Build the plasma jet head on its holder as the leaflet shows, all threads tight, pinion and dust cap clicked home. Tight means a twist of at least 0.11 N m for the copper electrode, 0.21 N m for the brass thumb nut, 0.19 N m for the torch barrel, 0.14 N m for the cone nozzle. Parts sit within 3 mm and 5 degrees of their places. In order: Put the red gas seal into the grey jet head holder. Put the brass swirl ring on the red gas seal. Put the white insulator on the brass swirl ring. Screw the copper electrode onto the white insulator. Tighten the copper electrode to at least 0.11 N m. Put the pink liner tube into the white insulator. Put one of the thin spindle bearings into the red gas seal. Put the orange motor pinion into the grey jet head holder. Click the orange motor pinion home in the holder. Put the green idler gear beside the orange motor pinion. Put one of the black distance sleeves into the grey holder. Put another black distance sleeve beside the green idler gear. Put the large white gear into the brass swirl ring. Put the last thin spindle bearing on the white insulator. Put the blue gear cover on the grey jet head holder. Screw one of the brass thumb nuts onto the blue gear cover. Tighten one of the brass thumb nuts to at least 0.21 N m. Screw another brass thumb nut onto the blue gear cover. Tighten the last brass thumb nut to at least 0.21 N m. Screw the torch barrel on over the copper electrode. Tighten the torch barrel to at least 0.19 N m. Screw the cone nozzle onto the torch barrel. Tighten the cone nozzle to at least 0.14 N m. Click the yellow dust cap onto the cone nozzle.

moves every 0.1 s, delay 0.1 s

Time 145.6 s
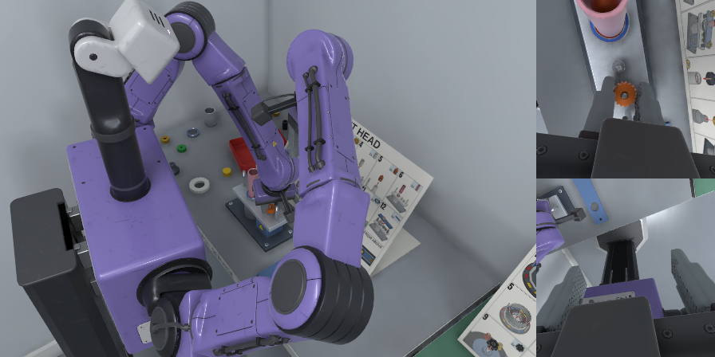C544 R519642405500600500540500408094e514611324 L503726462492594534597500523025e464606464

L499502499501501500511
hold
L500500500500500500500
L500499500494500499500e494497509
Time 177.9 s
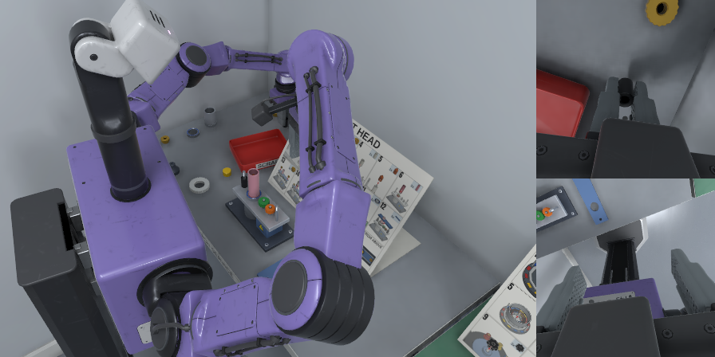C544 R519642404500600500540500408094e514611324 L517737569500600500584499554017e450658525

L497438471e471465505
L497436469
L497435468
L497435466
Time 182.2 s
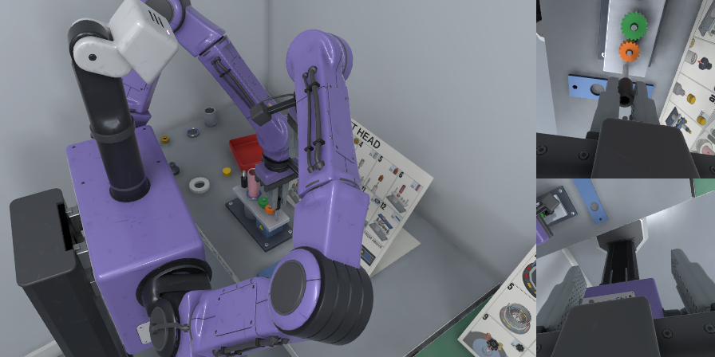C544 R519642404500600500540500408094e514611324 L507718455500600500584500554017e455603477

L501530500e521508482
L501520499
hold
hold
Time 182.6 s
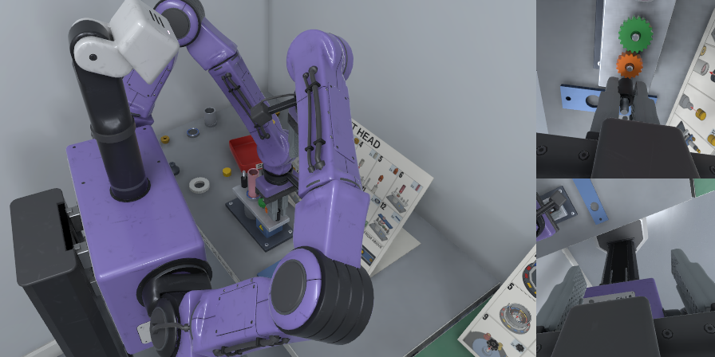C544 R519642404500600500540500408094e514611324 L507727455500600500584500554017e460605472

hold
hold
hold
L501500499500500500511
hold
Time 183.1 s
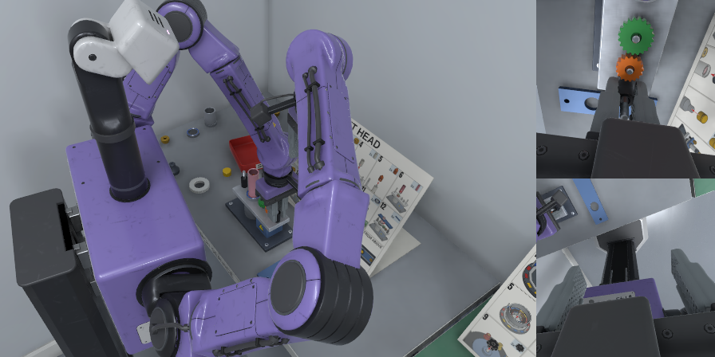C544 R519642404500600500540500408094e514611324 L507727455500600500584500554017e460605472

hold
hold
L499492500
L499479501
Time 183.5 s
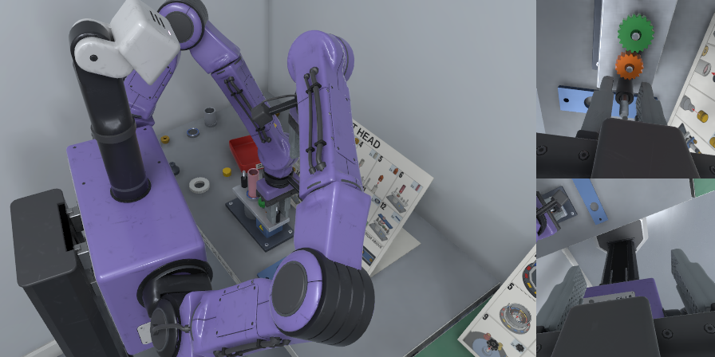C544 R519642404500600500540500408094e514611324 L507727455500600500584500554028e460605472

L500464500
L500452500
L500449500e464485510
L499453500e468488510
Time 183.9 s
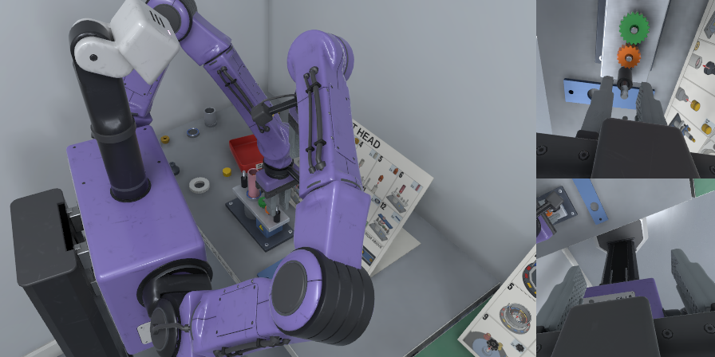C544 R519642404500600500540500408094e514611324 L507716455500600500584500554028e451600473

L499465500
L500479500
hold
hold
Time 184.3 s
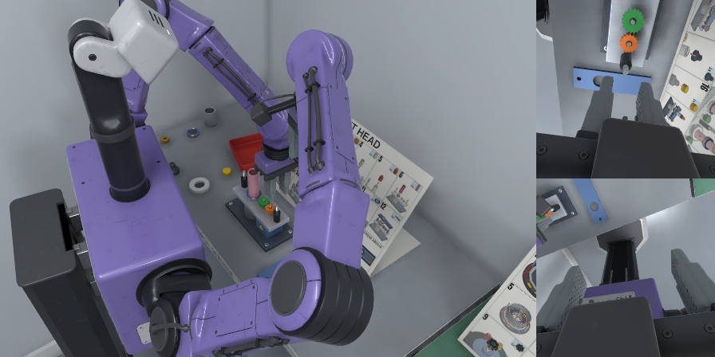C544 R519642404500600500540500408094e514611324 L507706455500600500584500554028e445598475

hold
hold
hold
B501500504
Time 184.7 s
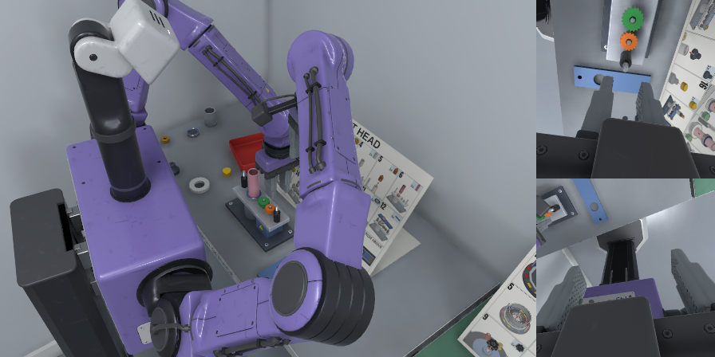C544 R519642404500600500540500408094e514611324 L507705455500600500584500554028e445598475

B504500516
B509500534
L500501502 B513500550
R502501504 B516501562
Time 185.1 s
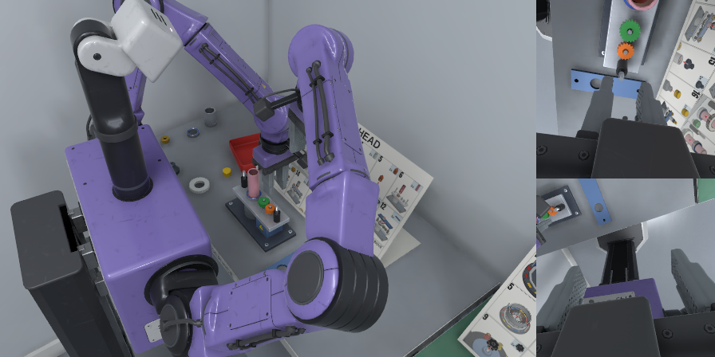C544 R521642415500600500550500413094e523611333 L504705464500600500578500563028e441598478

L500501504 B517501569
R499500503 L499500502 B518501569
B517501564
B514501555
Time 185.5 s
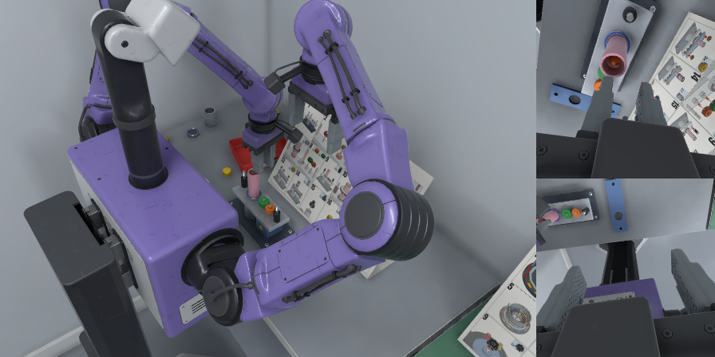C544 R522642437500600500566500425094e540611356 L495705482500600500564500577028e431598482

B510501541
B506500523
R500499497 L500499498
R500499496
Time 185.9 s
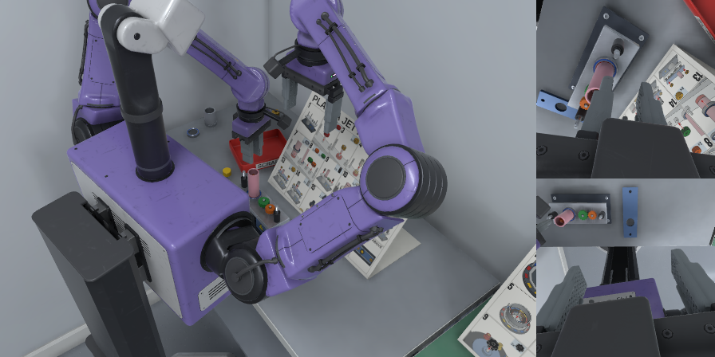C544 R521642444500600500570500429094e545611367 L491706487500600500559500581028e426598483

hold
hold
hold
hold
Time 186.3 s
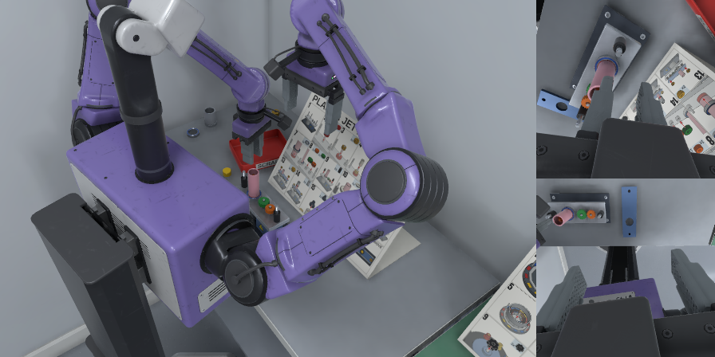C544 R521642443500600500570500429094e545611366 L492705486500600500559500580028e426598483

L500500500
hold
R500500499
hold
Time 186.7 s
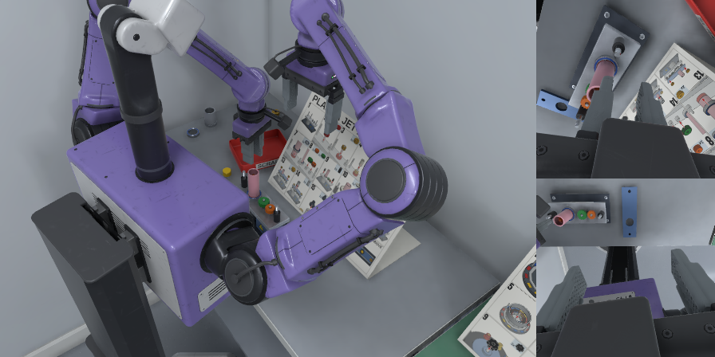C544 R521642443500600500570500429094e545611366 L492705486500600500560500580028e426598483

hold
hold
L490501505501498501540
L479505510502496503540
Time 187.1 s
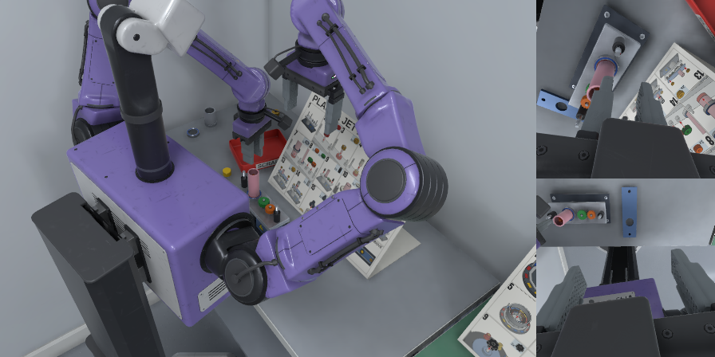C544 R522642443500600500570500429094e545611366 L491705486500600500559500581037e426598483

L467516515503494504536
L459529519503493505500
L453540522504492506500e506502502
L450545524504492506500e513504504
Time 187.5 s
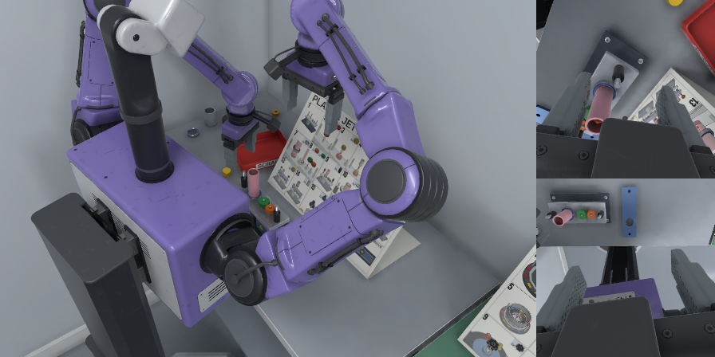C544 R521642443500600500570500429094e545611366 L480713491495600503553500585073e425597482

L449547524504492506500e520506503
L449548523503492506500e530508497
L451548522503492506500e539512497
L454547520503492506500e546517497
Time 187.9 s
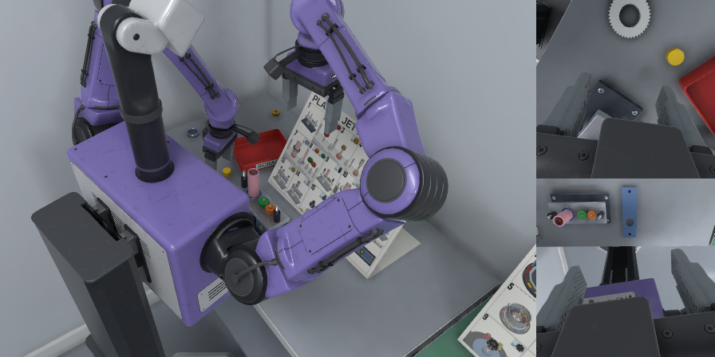C544 R521642443500600500570500429094e545611366 L464728499488599505545501589073e433600482

L462541518504493505500
L470534514503494505500
L481522509
hold
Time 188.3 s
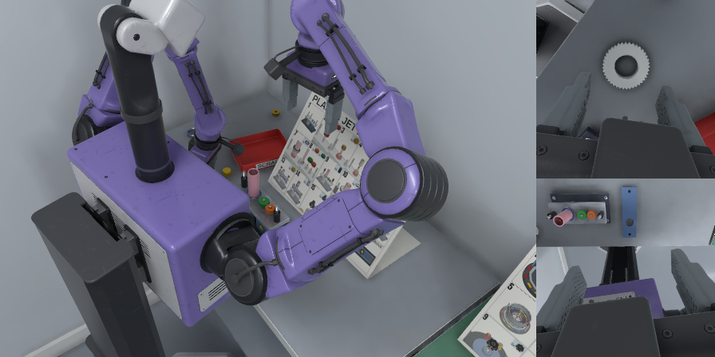C544 R522642443500600500570500429094e545611366 L454740504482598507539501592073e445606483

L496504502
hold
hold
hold
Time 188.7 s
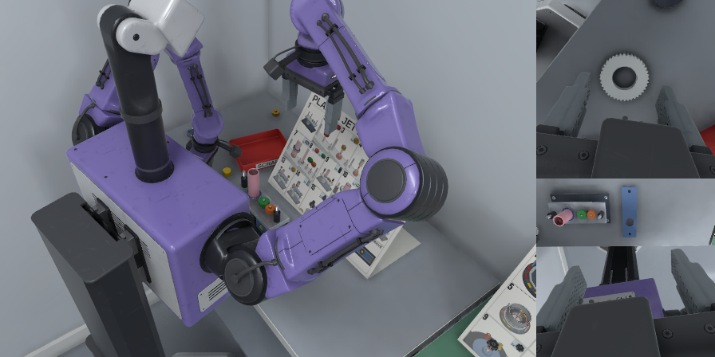C544 R521642443500600500570500429094e545611366 L453741504481598507539500592073e447606483

L497509501
L494517502
L494521501
L496520501
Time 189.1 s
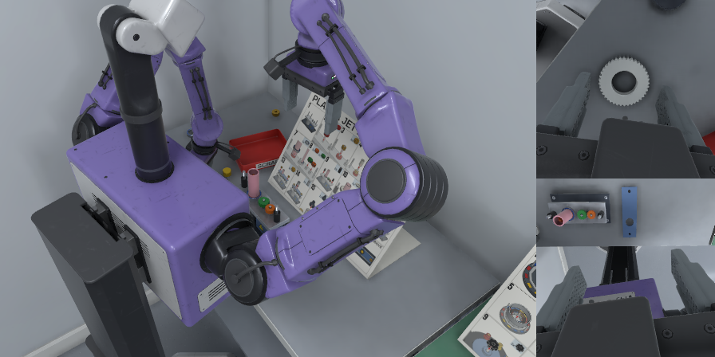C544 R521642443500600500570500429094e545611366 L452745505481598507539500592073e450609485

L498514500
hold
hold
hold
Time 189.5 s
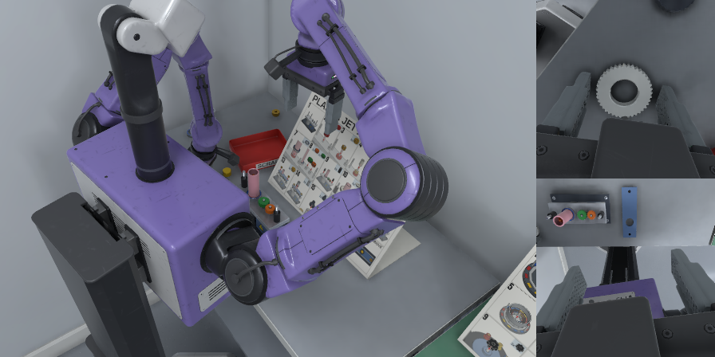C544 R522642443500600500570500429094e545611366 L451748505481598507539500592073e453612486

hold
hold
L500500500501500500460
L500500500501500500460
L500500500500500500460
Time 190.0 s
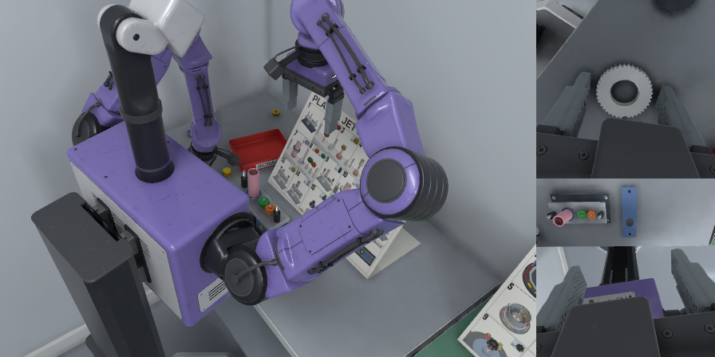C544 R522642443500600500570500429094e545611366 L451748505481598508539500592059e454612485

L500500500500500500490
L500500500500500500490
L500500500500500500490
L501498500500501500500
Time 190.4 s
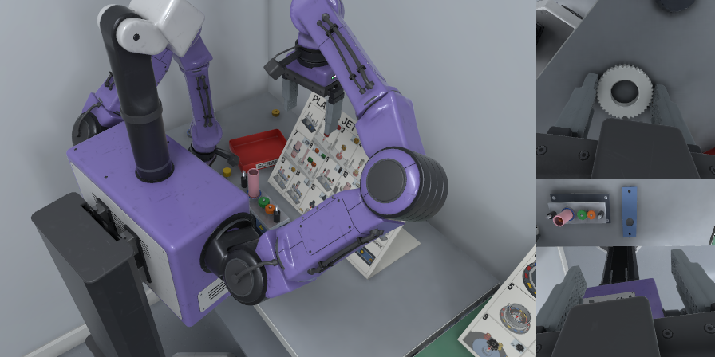C544 R521642443500600500570500429094e545611366 L451748505481598508539500592059e454612485

L504487501500504500500
L508473501500508500500
L516460502500513500500e464471488
L524453501500518500500e458470487
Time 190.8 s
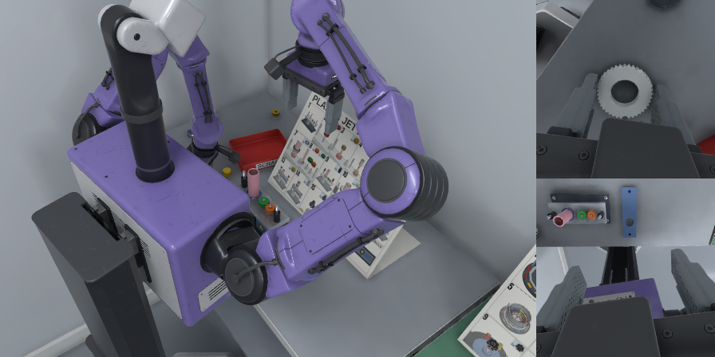C544 R522642443500600500570500429094e545611366 L453742505482598509545500589059e448607483

L533452500500522500500
L539453499500524500500
L543454496500525500500
L545456492500525500500
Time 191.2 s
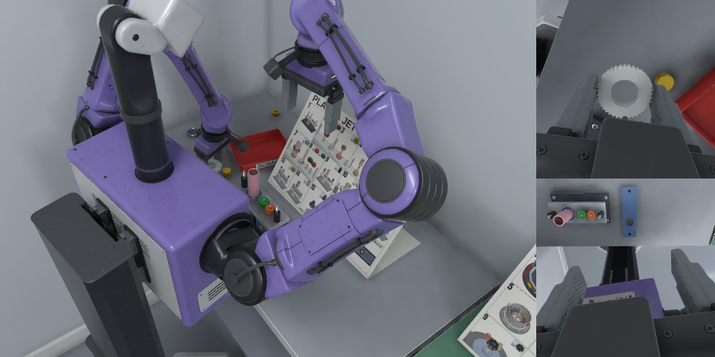C544 R521642443500600500570500429094e545611366 L466725505486598514568499573059e436600479

L545456486500525500500e477491496
L543457481500525500500
L539457476500525500500
L536457472500524500500
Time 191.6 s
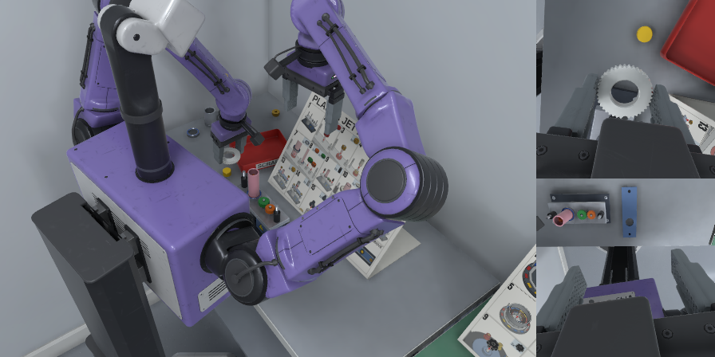C544 R522642443500600500570500429094e545611366 L478713500489598518584499555059e430597477

L532459466499524500500e483496502
L529463462499524500500e484501514
L525476457499525500500e493504519
L522491455500524500500e504507519
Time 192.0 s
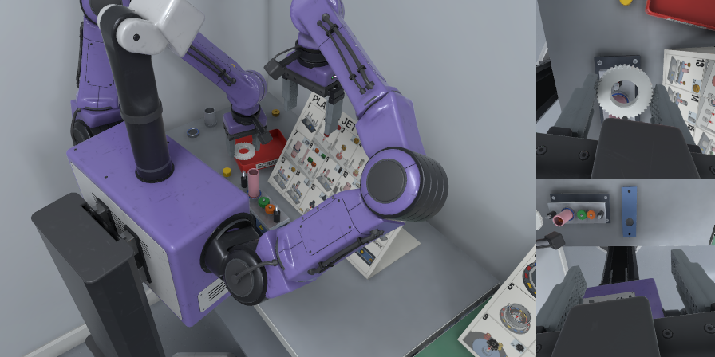C544 R521642443500600500570500429094e545611366 L488702488494598520595500531059e425596479

L516507461500521500500e514509518
L511517470500516500500e518510514
L506517482499510500500e514507509
L503511491
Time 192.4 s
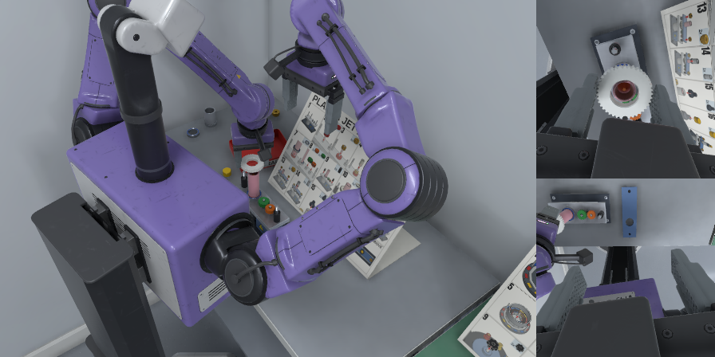C544 R522642443500600500570500429094e545611366 L492705478497598521599500512059e430599483

hold
L500501499500501499500
hold
L500500500
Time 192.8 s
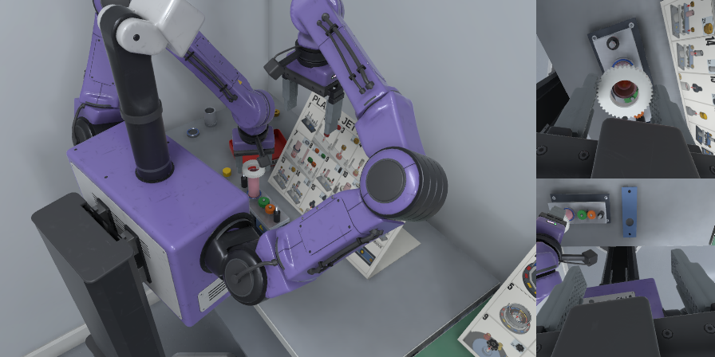C544 R521642443500600500570500429094e545611366 L492706477499598520600500509059e430599483

hold
hold
L499503501
L499505501500500501500
L499508501
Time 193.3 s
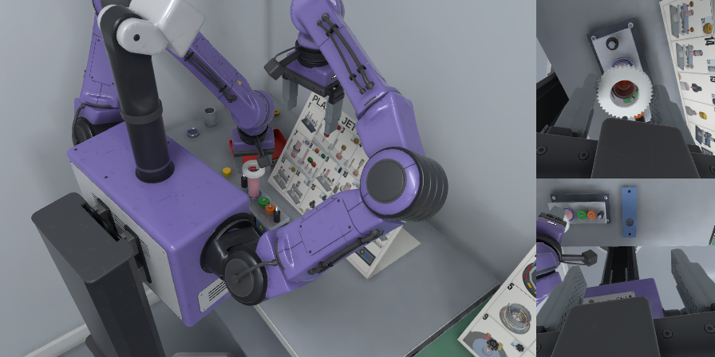C544 R521642443500600500570500429094e545611366 L492707477498598520600500509059e431599483

L500508500
L501506500
hold
L500501500
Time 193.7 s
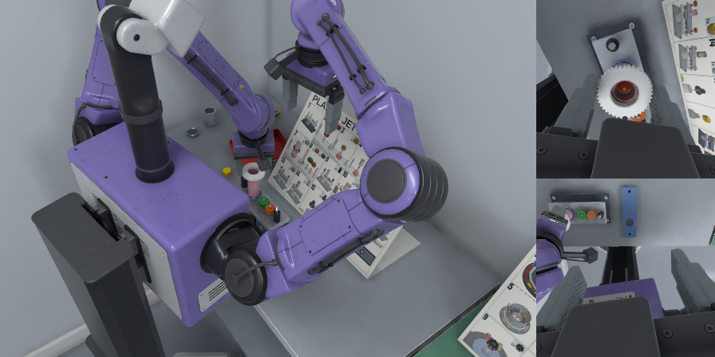C544 R522642443500600500570500429094e545611366 L492709477498598520600500509059e432600483

hold
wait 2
L500510500
L500521500
L500533500e524508498
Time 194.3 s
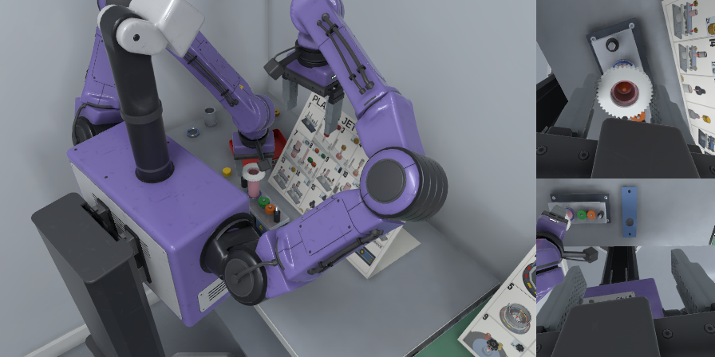C544 R521642443500600500570500429094e545611366 L492710477498598520600500509059e434600482

L500538500e528511498
L500535500e526511497
L500529500e522509496
L499523500e517508496
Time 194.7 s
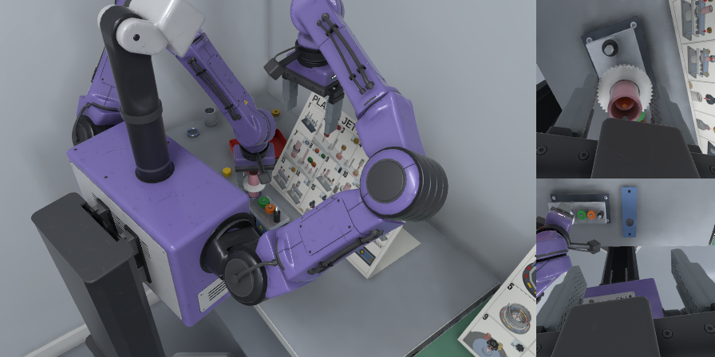C544 R522642443500600500570500429094e545611366 L492721477497598520600501509059e443604482

L499518499e514506497
L499513499
hold
hold
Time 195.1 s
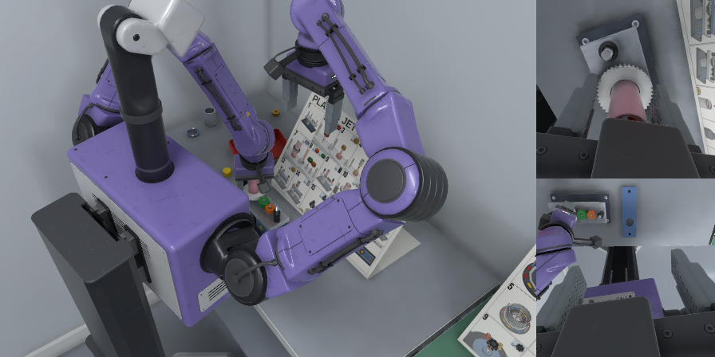C544 R521642443500600500570500429094e545611366 L492727477498598520600500509059e446605481

hold
hold
L500501500500500500510
hold
hold
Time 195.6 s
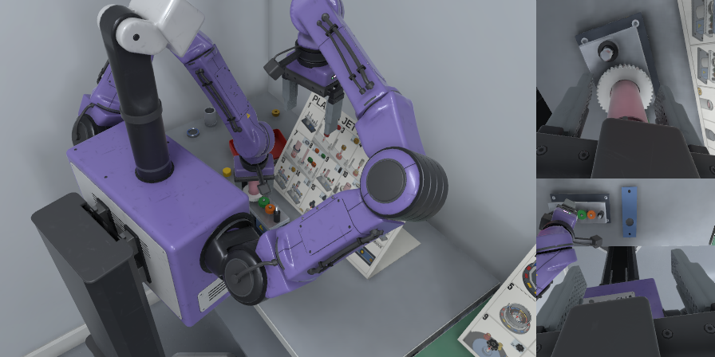C544 R522642443500600500570500429094e545611366 L492727477498598520600500509069e447605481

hold
L499493501
L498480503
L494471511499500499500
L487471524498500499500e459490523
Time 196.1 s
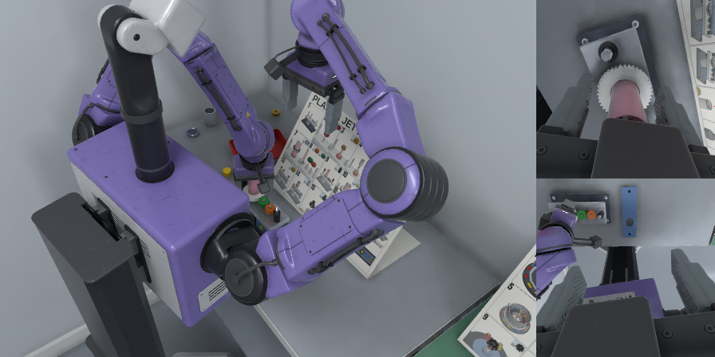C544 R522642443500600500570500429094e545611366 L492724477498598520600500509069e442603482

L478480537497500500500e456495531
L470494549496500500500e457502536
L466505556496500500500e460507537
L465513559496500500500e462511537
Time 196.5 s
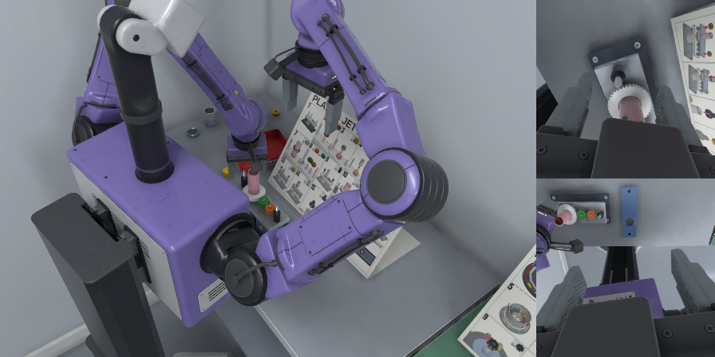C544 R521642443500600500570500429094e545611366 L485718489499599517600499509069e429603492

L464516560497500500500e462515536
L464518560497500500500e462517534
L464518560497500500500e461520532
L463518560497500500500e461522529
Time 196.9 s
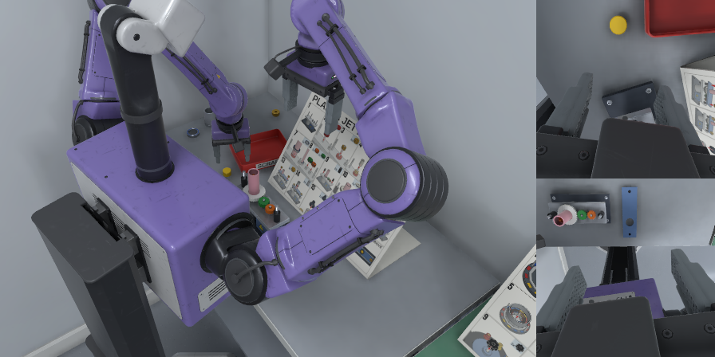C544 R522642443500600500570500429094e545611366 L475723508500599512600499509069e416608504

L463518561497500500500e461524527
L463518561497500501500e462526524
L464518561497500501500e463528522
L464518561497500500500e465530520
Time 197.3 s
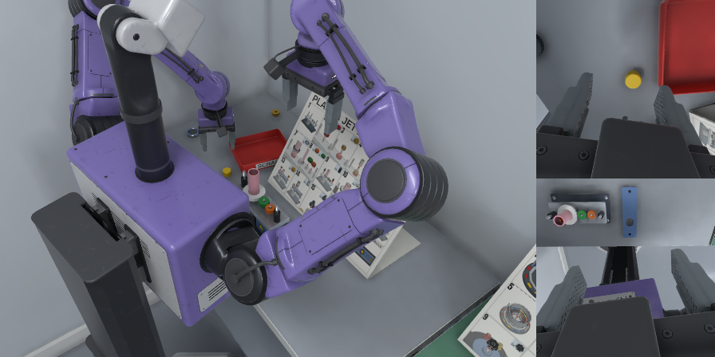C544 R521642443500600500570500429094e545611366 L464729527500600508600499509069e403616512

L464518561497500500500e467531518
L463519561497500500500e470533517
L463519561497499500500e475534516
L464519559497499500500e479534514
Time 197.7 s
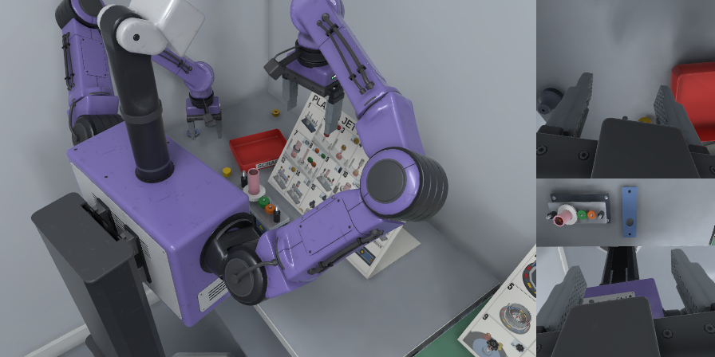C544 R521642443500600500570500429094e545611366 L453734546500600504600499509069e393626518

L468519554497500500500e485531513
L474518544498500500500e491527511
L481514532e496519508
Le498511504
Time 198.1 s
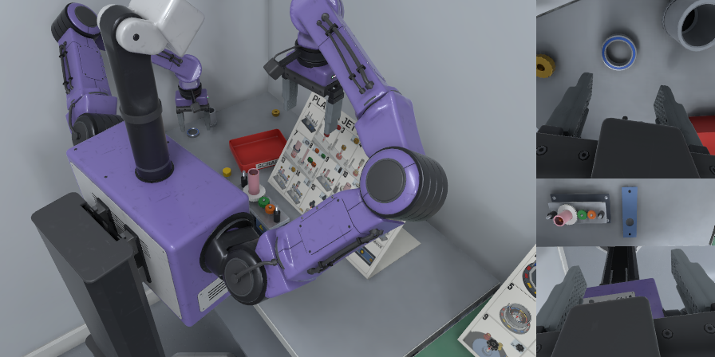C544 R521642443500600500570500429094e545611366 L442741563500600500600500509069e389636522

hold
hold
hold
hold
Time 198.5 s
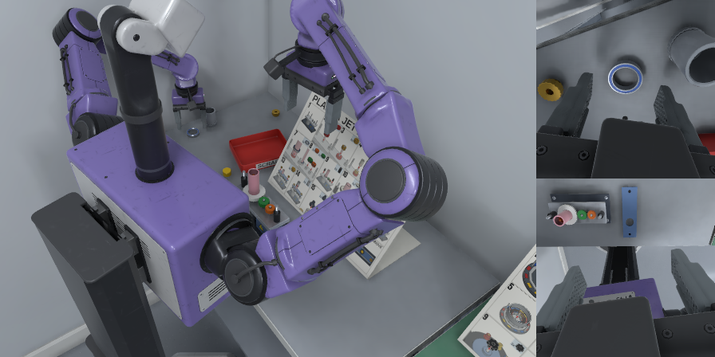C544 R521642443500600500570500429094e545611366 L441742565500600501600500509069e389637522

hold
L500508501
L500516501
L500521501499500501500
L500520501
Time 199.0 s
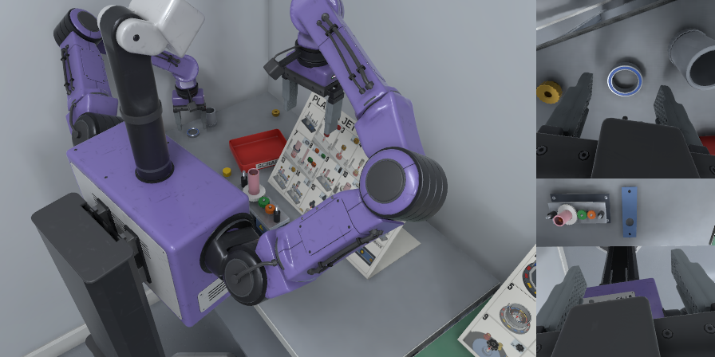C544 R521642443500600500570500429094e545611366 L441744565500600501600500509069e390638523

L500514500
hold
hold
L500500500
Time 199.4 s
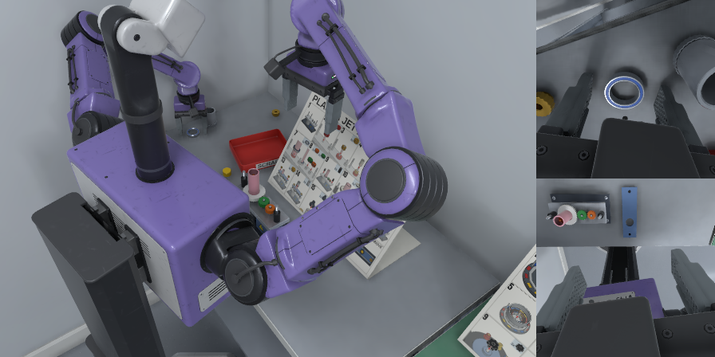C544 R522642443500600500570500429094e545611366 L441749566499600500600501509069e392640525

hold
hold
L500500500500500499460
L500500500500500499460
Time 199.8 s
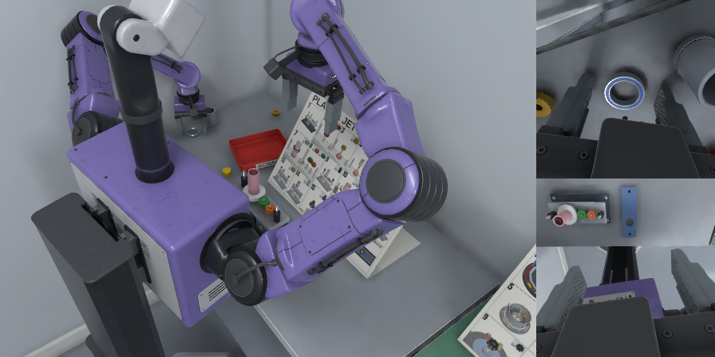C544 R522642443500600500570500429094e545611366 L441749566500600500600500509060e392640524

L500500500500500500460
L500500500500500500490
L500500500500500500490
L500500500500500500490
L500498499
L503487495e494494496
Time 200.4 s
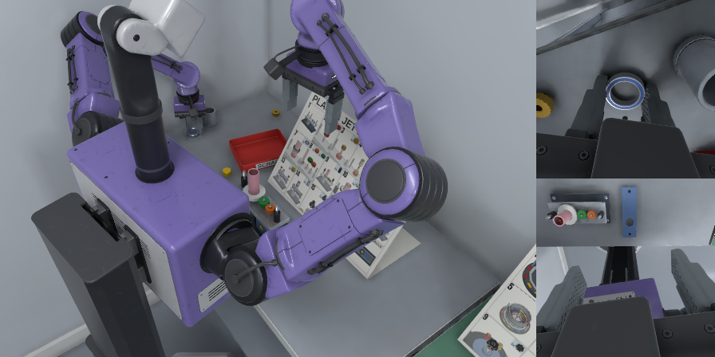C544 R522642443500600500570500429094e545611366 L441749566500600500600500509040e392640524

L507474488
L515466474
L523464460500500500500e500470486
L529466449e506467484
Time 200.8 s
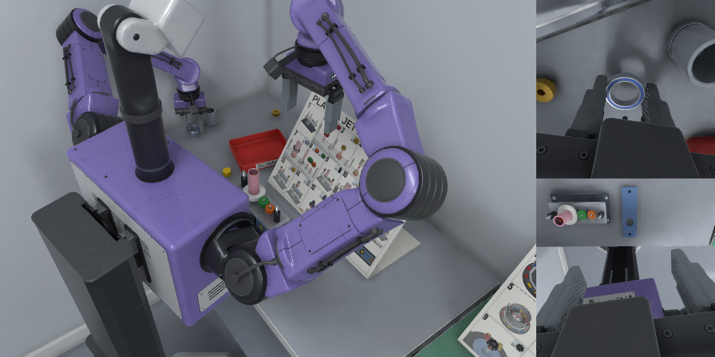C544 R521642443500600500570500429094e545611366 L444741561500600500600500509040e390634521

L533467443e510467484
L534468440e514467483
L534468440e516468482
L534468439e518469481
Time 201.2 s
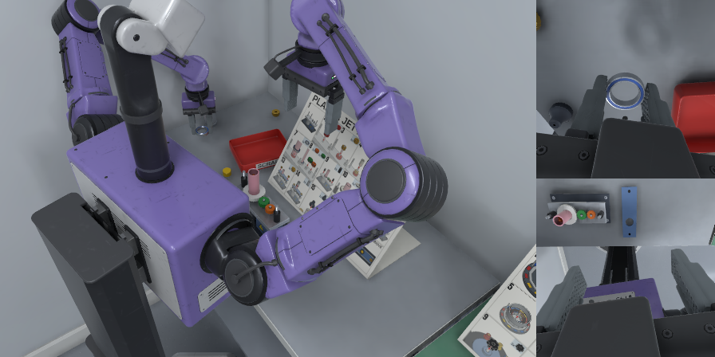C544 R522642443500600500570500429094e545611366 L454731544500600501600500509040e394623516

L534468439e519470481
L534469439e521472480
L534469439e522473479
L534469439e523475478
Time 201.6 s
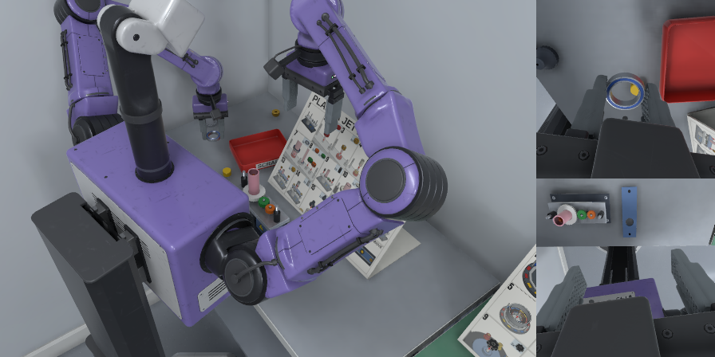C544 R521642443500600500570500429094e545611366 L466720523500600501600500509040e401614509

L535468439e523477477
L535469439e524479477
L535469438e524480476
L535468438e525481475
